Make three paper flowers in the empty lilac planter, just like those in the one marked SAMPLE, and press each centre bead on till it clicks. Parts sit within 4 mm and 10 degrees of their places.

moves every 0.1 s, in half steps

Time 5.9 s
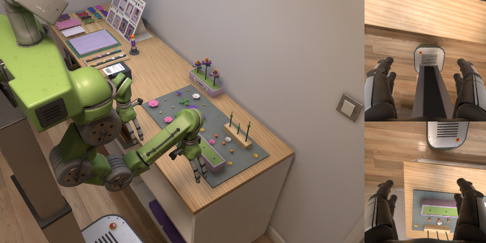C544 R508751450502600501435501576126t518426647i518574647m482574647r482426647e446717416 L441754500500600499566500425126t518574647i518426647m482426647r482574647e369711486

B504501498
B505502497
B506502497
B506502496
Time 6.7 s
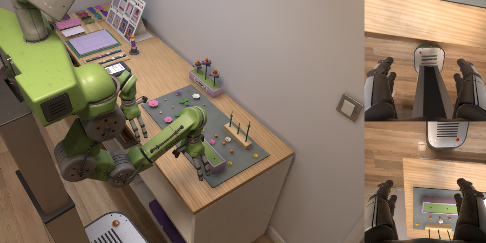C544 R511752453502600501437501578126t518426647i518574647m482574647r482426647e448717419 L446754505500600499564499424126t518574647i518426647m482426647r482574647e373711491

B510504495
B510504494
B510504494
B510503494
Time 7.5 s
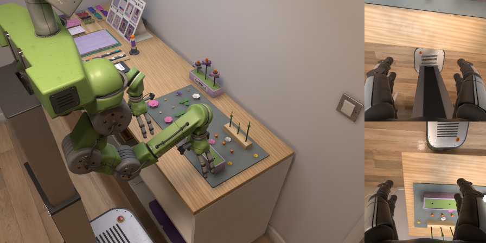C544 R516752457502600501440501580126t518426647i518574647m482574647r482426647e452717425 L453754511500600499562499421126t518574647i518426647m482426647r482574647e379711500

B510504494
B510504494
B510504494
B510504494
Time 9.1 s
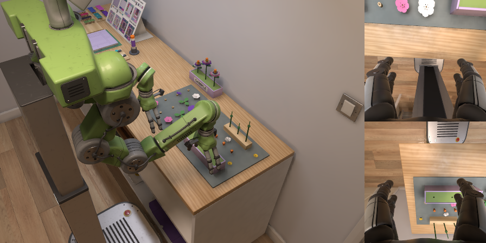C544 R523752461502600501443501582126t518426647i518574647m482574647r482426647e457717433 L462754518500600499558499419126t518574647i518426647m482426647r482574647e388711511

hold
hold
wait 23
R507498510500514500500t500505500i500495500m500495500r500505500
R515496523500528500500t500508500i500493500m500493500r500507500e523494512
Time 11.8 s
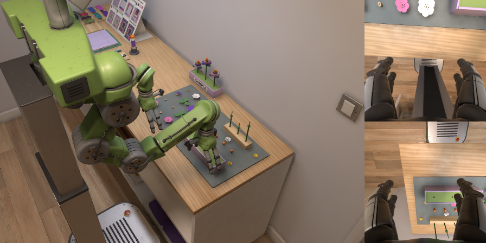C544 R523752462502600500446501584126t518428647i518572647m482572647r482428647e458717433 L462754518500600499558499419126t518574647i518426647m482426647r482574647e388711511

R526494539500536500500t500510500i500491500m500491500r500509500
R535494550500536500500t500505501i500491502m500491502r500509502
R541492562501536498500t500498500i500500499m500500499r500500499
R545490567501536498500t500502499i500497499m500497499r500503499
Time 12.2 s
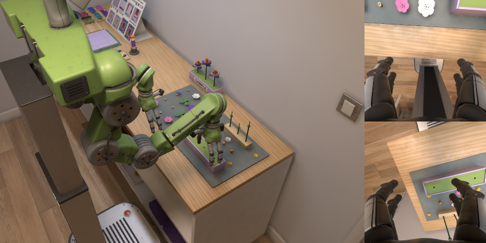C544 R530751472502600499469501595111t518435647i518563648m482563648r482437648e467716439 L462754518500600499558499419126t518574647i518426647m482426647r482574647e388710511

R545490570501536498500t500508499i500492499m500492499r500508499
R546488573501534498500t500511500i500489500m500489500r500511500
R546488573501534498500t500510500i500488500m500488500r500512500
R544488572501536498500t500507500i500489500m500489500r500512500
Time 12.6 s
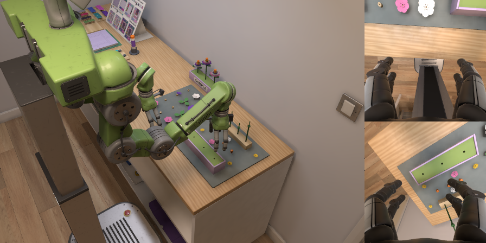C544 R539749487502600498494502600091t518446647i518552647m482552647r482448647e480715449 L462754518500600499558500419126t518574647i518426647m482426647r482574647e388710511

R543490566501536498500t500505500i500489500m500489500r500511500
R539490558501536498500t500505500i500488500m500488500r500512500
R530492544501534498500t500507500i500488500m500488500r500512500
R519494531502532497500t500509500i500488500m500488500r500511500
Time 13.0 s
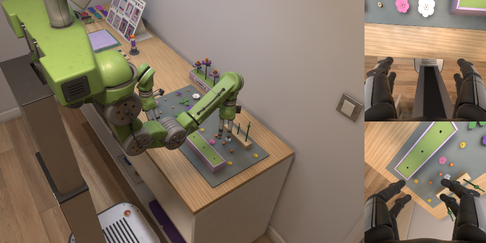C544 R547748500501600497519502598069t518453647i518538647m482538647r482462647e491713459 L462754518500600499558500419126t518574647i518426647m482426647r482574647e388710511

R509496514504522498500t500509500i500495500m500495500r500505500
Rt500510500i500496500m500496500r500504500e497468498
Rt500503500i500495499m500495499r500505499
Rt500509498i500483496m500483496r500517496
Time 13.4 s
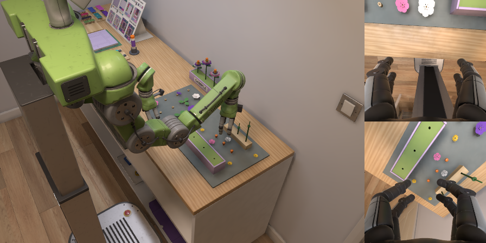C544 R549747502502600499529501596051t518464647i518531647m482531647r482469647e492714460 L462754518500600499558499419126t518574647i518426647m482426647r482574647e388710511

Rt500502500i500499500m500499500r500501500e492464497
Rt500502500i500503501m500503501r500497501e492464497
R497498500t500501501i500508502m500508502r500492502
hold
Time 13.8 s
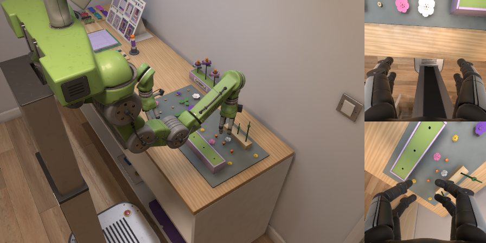C544 R549747502502600499529500596045t518468646i518529647m482529647r482471647e492714460 L462754518500600499558499419126t518574647i518426647m482426647r482574647e388710511

R497498498t500502500
hold
hold
hold
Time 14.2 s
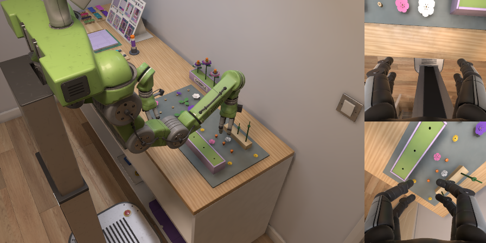C544 R549747502502600499529500596045t518469647i518530647m482530647r482470647e492714460 L462754518500600499558499419126t518574647i518426647m482426647r482574647e388710511

R505498506500514500500t500502500i500496499m500496499r500504499
R514496515500530500500t500506499i500491498m500491498r500509498
R524496525500538500500t500501500i500498500m500498500r500502500e524482522
R532496531500538500500t500506499i500492499m500492499r500508499
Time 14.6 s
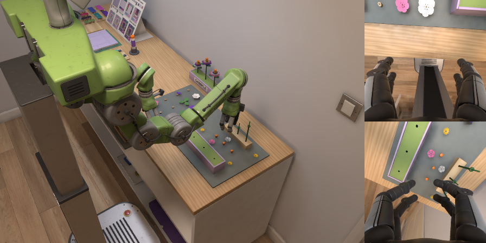C544 R552747506501600498547501588037t518473646i518525646m482525646r482475646e495712462 L462754518500600499558500419126t518574647i518426647m482426647r482574647e388710511

R539496538500538500500t500500501i500502501m500502501r500498501
R543498543501538498500t500501501i500501501m500501501r500499501
R546496546501538498500i500502501m500502501r500498501
R546496546501538498500t500502500i500499500m500499500r500501500
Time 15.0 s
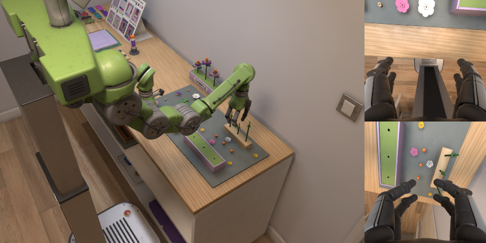C544 R562747515500600497569502572035t518474647i518525647m482525647r482475647e503706469 L462754518500600499558500419126t518574647i518426647m482426647r482574647e388710511

R544498545501536498500t500504499i500494499m500494499r500506499
R541506542502534497500t500503500i500498500m500498500r500502500
R534524532502526497500t500504499i500495499m500495499r500505499
R522542521501516498500t500501500i500499500m500499500r500501500
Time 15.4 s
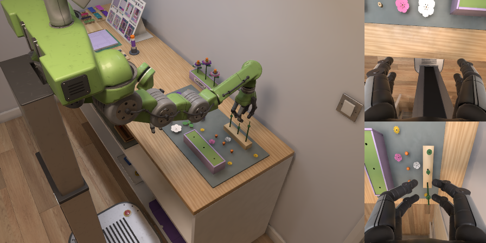C544 R569750523499600497583502556026t518479646i518521646m482521646r482479646e510696476 L462754518500600499558499419126t518574647i518426647m482426647r482574647e388710511

R509552509t500503499i500496499m500496499r500504499
R500550503t500501501i500499501m500500501r500500501
R498542499t500503499i500496499m500496499r500504499
R498530499t500500501i500501501m500501501r500499501
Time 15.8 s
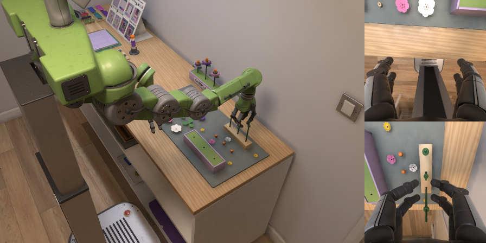C544 R570760524500600497584502555021t518481646i518518646m482518646r482482646e511693477 L462754518500600499558499419126t518574647i518426647m482426647r482574647e388710511

R498514499
R498504499
R498500499501500498500i500501500
hold
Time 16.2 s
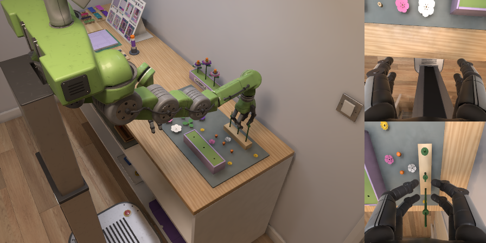C544 R570762525500600498584501555024t518480647i518520647m482520647r482480647e511694477 L462754518500600499558499419126t518574647i518426647m482426647r482574647e388710511

hold
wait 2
R498496496
hold
hold
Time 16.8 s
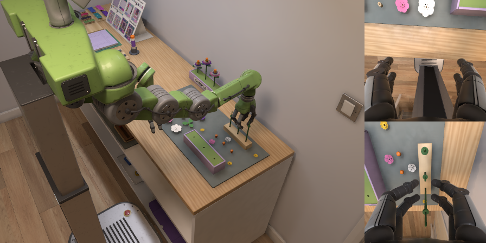C544 R571761524500600498584501555024t518480647i518520647m482520647r482480647e511694477 L462754518500600499558499419126t518574647i518426647m482426647r482574647e388710511

hold
R498508496
R498518496
R498530496
R500536497
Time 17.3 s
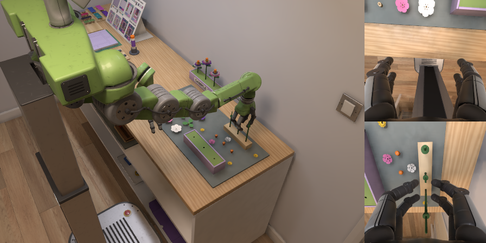C544 R571765524500600498584501555024t518480647i518520647m482520647r482480647e512693477 L462754518500600499558499419126t518574647i518426647m482426647r482574647e388710511

R500542497e515472511
R501540498
R498526499e521440518
R497508498
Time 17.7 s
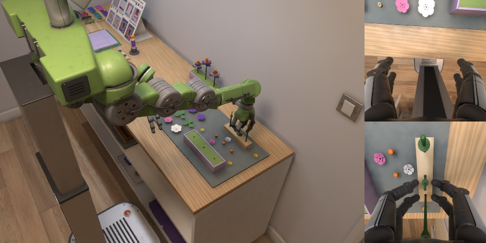C544 R571773524500600498584501555024t518480647i518520647m482520647r482480647e515684480 L462754518500600499558499419126t518574647i518426647m482426647r482574647e388710511

hold
hold
hold
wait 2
Rt500503500i500498500m500497500r500503500
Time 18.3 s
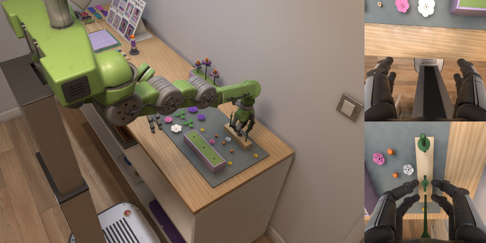C544 R571773524500600498584501555024t518480647i518520647m482520647r482480647e516683480 L462754518500600499558499419126t518574647i518426647m482426647r482574647e388711511

Rt500506500i500495500m500494500r500506500
Rt500506500
Rt500506500i500495500m500494500r500506500
Rt500506500i500495500m500494500r500506500
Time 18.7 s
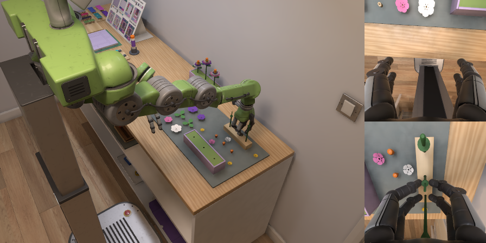C544 R571773524500600498584501555011t518488647i518515647m482513647r482487647e516683480 L462754518500600499558499419126t518574647i518426647m482426647r482574647e388711511

Rt500506500i500495500m500494500r500506500
Rt500506500i500495500m500494500r500506500
Rt500505500i500495500m500494500r500506500
Rt500503499i500497499m500497499r500503499
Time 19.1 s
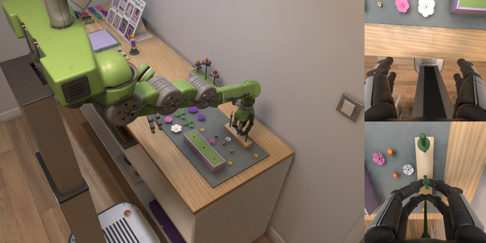C544 R571773524500600498584501555002t518494648i518511648m482507647r482493647e516683480 L462754518500600499558499419126t518574647i518426647m482426647r482574647e388711511

Rt500506496i500490495m500492495r500508495
Rt500509495i500485493m500487493r500513493
hold
Ri500489495m500489495r500511495
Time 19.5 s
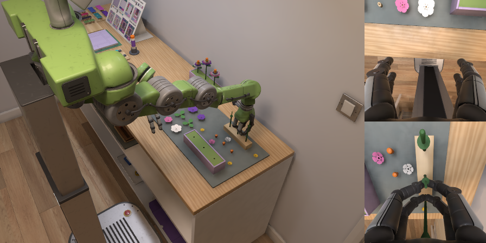C544 R571774523500600498584501555000t518497645i518506645m482506646r482494646e516683480 L462754518500600499558500419126t518574647i518426647m482426647r482574647e388711511

Rt500503498i500492497m500490496r500509496
Rt500499500i500499499m500497499r500503499
Rt500494501i500504501m500504501r500496501
Rt500491501i500509501m500507500r500493500
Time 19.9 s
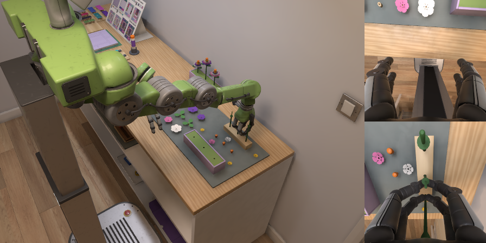C544 R571774524500600498584501555000t518493646i518509646m482508646r482492646e516683480 L462754518500600499558500419126t518574647i518426647m482426647r482574647e388711511

Rt500484501i500515501m500512500r500488500
Ri500513500
Rt500494500i500506500
Ri500499500
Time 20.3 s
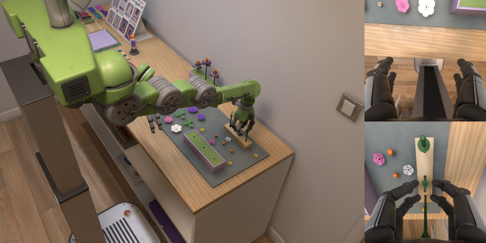C544 R571773524500600498584501555025t518480646i518521646m482518646r482482646e516683480 L462754518500600499558499419126t518574647i518426647m482426647r482574647e388711511

Ri500498500
hold
hold
hold
Re503488502
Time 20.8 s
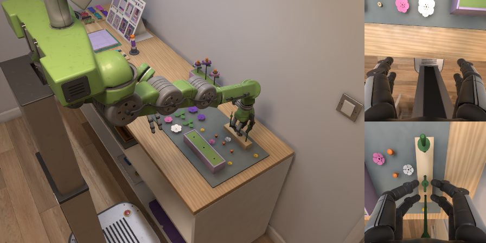C544 R571773524500600498584501555023t518480646i518520646m482519646r482481646e516683480 L462754518500600499558499419126t518574647i518426647m482426647r482574647e388711511

Re507474507 L498498499
R497494498e510466510 Le504504501
Re510468510 L498498499e504508501
Re510472510 Le506510499
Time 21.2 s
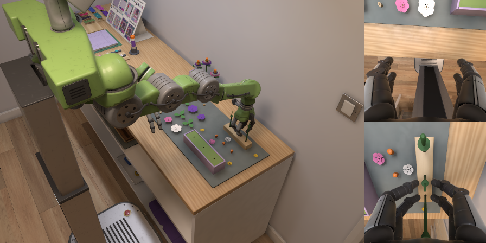C544 R571773524500600498584501555023t518480646i518520646m482519646r482481646e518676482 L462754518500600499558499419126t518574647i518426647m482426647r482574647e388711511

Re507480507 Le507512500
R497496498e505490506 Le507514500
hold
R497498498e499506502 L497500498e507510500
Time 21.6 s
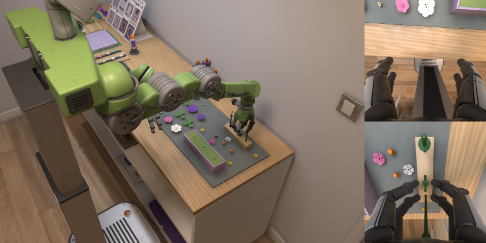C544 R571773524500600498584501555023t518481646i518520646m482519646r482481646e519673483 L462754518500600499558499419126t518574647i518426647m482426647r482574647e389714511

R497498498 L498500499
hold
hold
hold
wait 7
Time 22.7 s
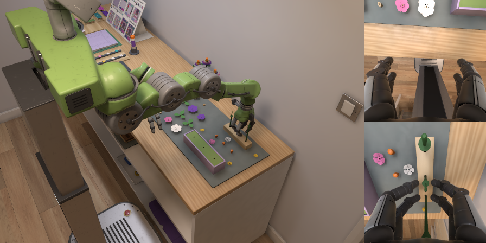C544 R571773524500600498584501555023t518481646i518520646m482519646r482481646e519673483 L462754518500600499558499419126t518574647i518426647m482426647r482574647e389715511

Re497514498 Le502498501
Re495516496 Le500494500
R497500498e494518495 Le498492499
Re494522495 Le498492499
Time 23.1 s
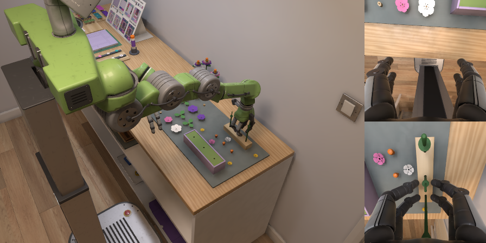C544 R571774524500600498584501555023t518481646i518520646m482519646r482481646e519675482 L462755518500600499558500419126t518574647i518426647m482426647r482574647e389714511

Re492522494 Le500492500
Re492520494 Le500494500
R496498499e494518495 Le500496500
Re492526494 Le500496500
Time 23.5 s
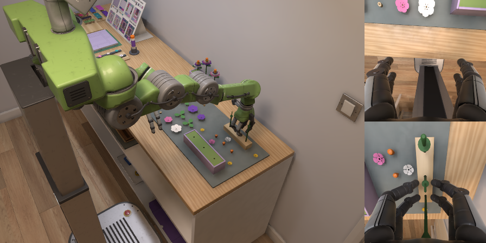C544 R571773524500600498584501555023t518481646i518520646m482519646r482481646e517678481 L462755518500600499558500419126t518574647i518426647m482426647r482574647e388712511

R497496498e489534492 L498498499e503498500
Re490528490 Le500496500
hold
hold
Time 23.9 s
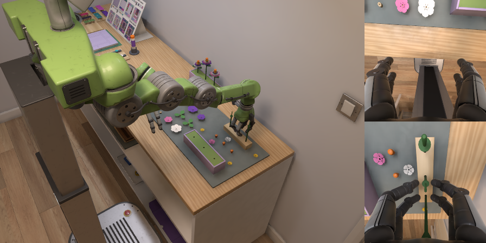C544 R571773524500600498584501555023t518481646i518520646m482519646r482481646e516683480 L462754518500600499558499419126t518574647i518426647m482426647r482574647e388711511

hold
Re498500499 Le500498500
Re503494502
hold
hold
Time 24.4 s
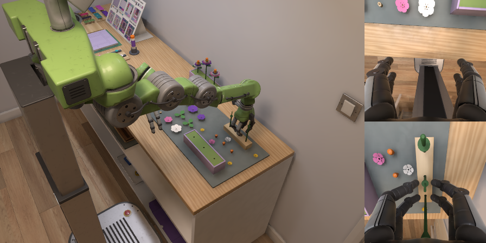C544 R571773524500600498584501555023t518481646i518520646m482519646r482481646e516682480 L462755518500600499558499419126t518574647i518426647m482426647r482574647e388711511

Re494520495
Re489538492
Re487544491
Re490536493
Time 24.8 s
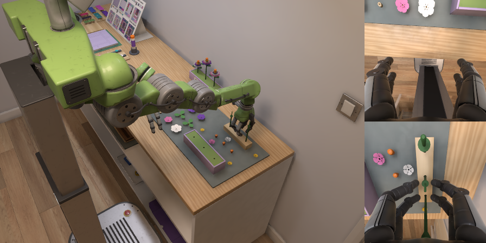C544 R571773524500600498584501555023t518481646i518520646m482519646r482481646e514688479 L462754518500600499558499419126t518574647i518426647m482426647r482574647e388711511

hold
hold
hold
hold
Re497510498 L498502499
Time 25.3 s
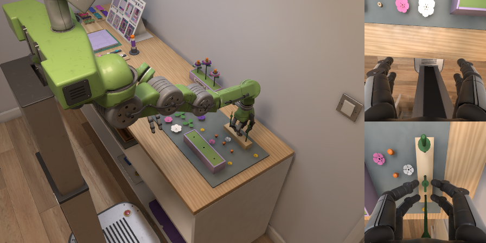C544 R571773524500600498584501555023t518481646i518520646m482519646r482481646e514690478 L462754518500600499558499419126t518574647i518426647m482426647r482574647e388712511

R497496498e495522496 L498508499
Re490538493 L498518499
Re492544494 L498526499e500526500
Re490558493 L498532499e502534501
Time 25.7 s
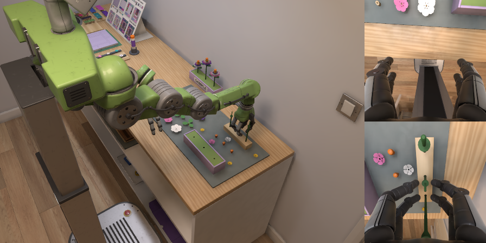C544 R571773524501600498584501555023t518481646i518520646m482519646r482481646e512696477 L462758518500600499558499419126t518574647i518426647m482426647r482574647e388714511

Re494558495 L497538498e502538501
Re498538499 L498534499e503534500
Re498532499 L498530499e503532500
R495500496e500522500 L498522499e503524500
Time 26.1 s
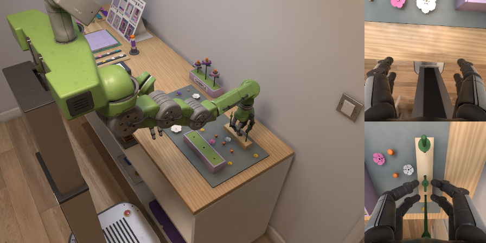C544 R571773524501600498584501555023t518481646i518520646m482519646r482481646e511707476 L462765518500600499558499419126t518574647i518426647m482426647r482574647e388722511

R497500498e502510501 L497514498e502514501
hold
L498500499
hold
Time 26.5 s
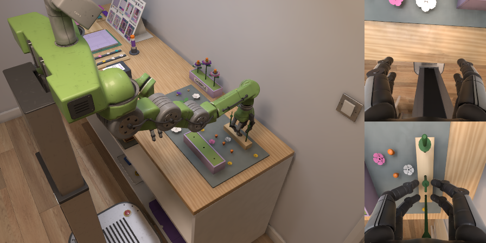C544 R571773524500600498584501555023t518481646i518520646m482519646r482481646e511709476 L462767518500600499558499419126t518574647i518426647m482426647r482574647e388724511

hold
hold
R498506499t500503500i500496500m500497500r500503500
R497514500t500504499i500494498m500494498r500506498
R497512500t500501500i500499500m500499500r500501500
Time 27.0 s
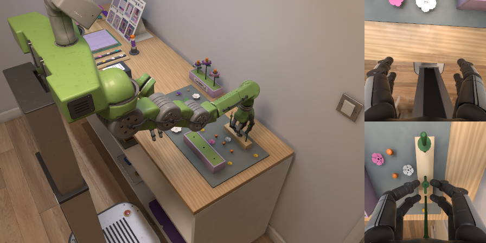C544 R571775524500600498584501555018t518483646i518517646m482516646r482484646e511708476 L462767518500600499558499419126t518574647i518426647m482426647r482574647e388724511

Rt500503499i500496499m500496499r500504499
Rt500508497i500489496m500489496r500511496
Rt500501500i500499500m500499500r500501500
Rt500498502i500503502m500503502r500497502
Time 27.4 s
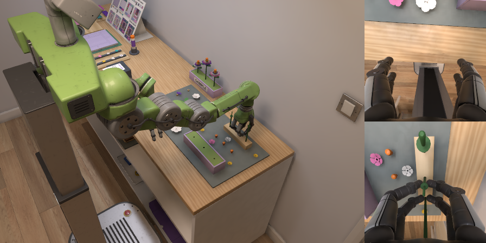C544 R571776524500600498584501555006t518488644i518510644m482509644r482491644e511708477 L462767518500600499558499419126t518574647i518426647m482426647r482574647e388724511

Rt500500502i500501503m500501503r500499503
hold
Rt500505500i500496500m500496500r500504500
Rt500504500i500495500m500495500r500505500
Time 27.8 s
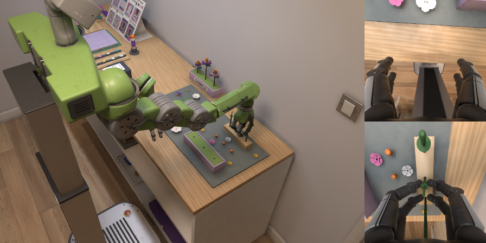C544 R571776524500600498584501555007t518489646i518511647m482511647r482489647e511708477 L462767518500600499558499419126t518574647i518426647m482426647r482574647e388724511

Rt500504500i500495500m500495500r500505500
Rt501500500i500499500m500495500r500505500
Rt500502499i500497498m500498499r500502499
Rt500506497i500492496m500493496r500506496
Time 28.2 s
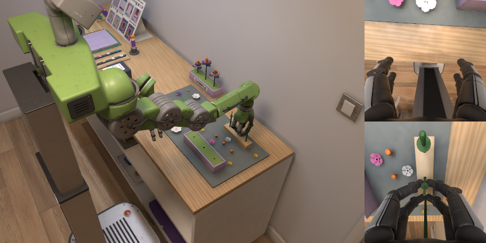C544 R571776524500600498584501555004t519490647i518509647m482507647r482493647e511708477 L462767518500600499558499419126t518574647i518426647m482426647r482574647e388724511

Ri500491496r500507496
Rt500506498m500493497
hold
hold
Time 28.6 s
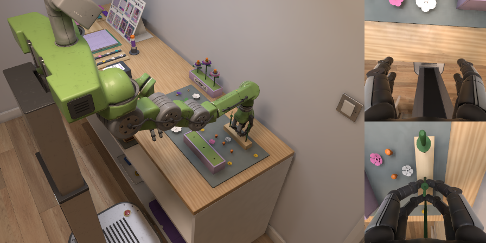C544 R571776524500600498584501555002t518491646i518509646m482506646r482494646e511708477 L462767518500600499558499419126t518574647i518426647m482426647r482574647e388724511

R497490498
R497480498
R498470496
R498464496
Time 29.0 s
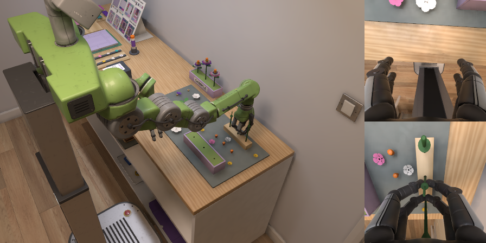C544 R571773524500600498584501555002t518491646i518509646m482506646r482494646e511709476 L462767518500600499558499419126t518574647i518426647m482426647r482574647e388724511

R497460498
R496462499
R497468498
R497474498
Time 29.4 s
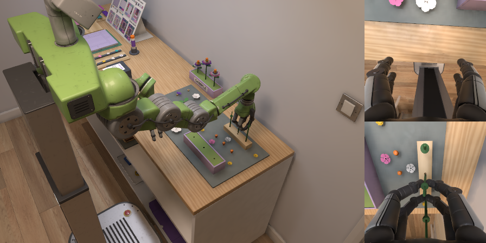C544 R571765524501600498584501555002t518491646i518509646m482506646r482494646e511709476 L462767518500600499558499419126t518574647i518426647m482426647r482574647e388724511

R497484498
hold
hold
R488488493
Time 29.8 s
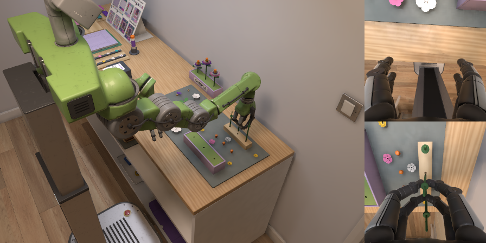C544 R571764524500600498584501555002t518491646i518509646m482506646r482494646e511709476 L462767518500600499558499419126t518574647i518426647m482426647r482574647e388724511

R475478490
R457468484
R447464481
R449472485
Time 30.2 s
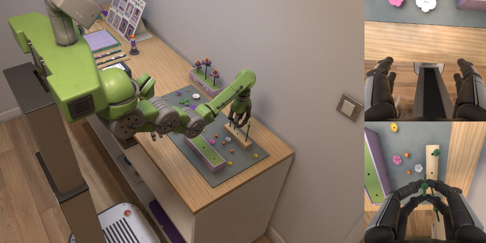C544 R564758521501600498584500555002t518491646i518509646m482506646r482494646e506717474 L462767518500600499558499419126t518574647i518426647m482426647r482574647e388724511

R460486491
R469496495
R472498494
R472496494
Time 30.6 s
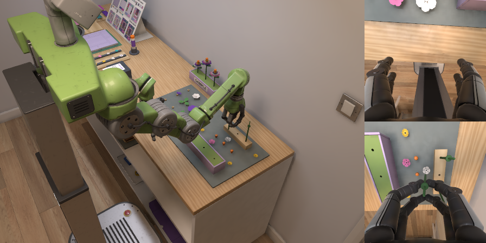C544 R557756520501600498584500555002t518491647i518509646m482506646r482494646e502721473 L462767518500600499558499419126t518574647i518426647m482426647r482574647e388724511

R472496494
R463496493
R442496488
R419496483
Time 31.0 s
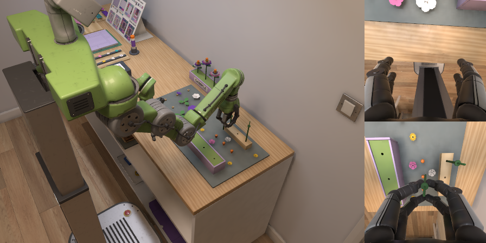C544 R549756519501600498584500555002t518491646i518509646m482506646r482494646e497724470 L462767518500600499558500419126t518574647i518426647m482426647r482574647e388722511

R405498481
R403494481
R400494481
R403494481
